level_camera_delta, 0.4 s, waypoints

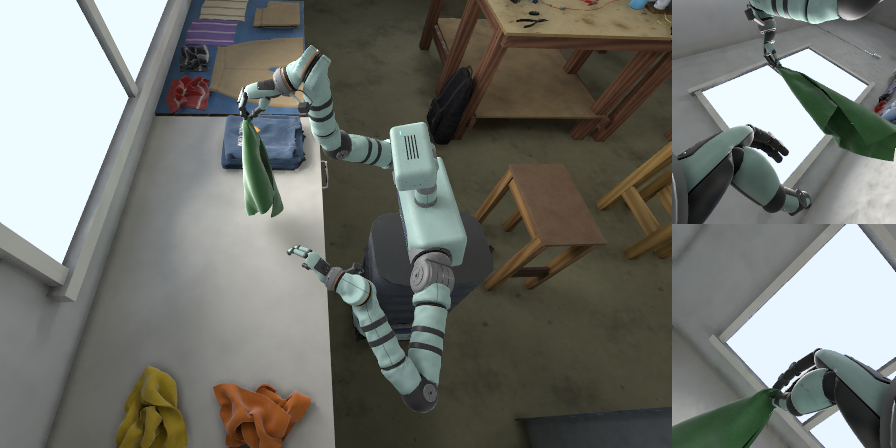R -182 587 679, -39 92 -3, -92 -39 -7, 0, tips 11 35 104, 18 47 104, 2 43 105. L -52 872 427, -66 65 39, 56 76 -33, 50, tips 13 -8 105, 17 -71 105, 3 -71 105. Base. Camera 1932, 5 85 53, 100 -6 0

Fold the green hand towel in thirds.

R506510502501501485500t507533479i499482490m502490494 L500500500500500500501t500500500i500500500m500500500 B500500500
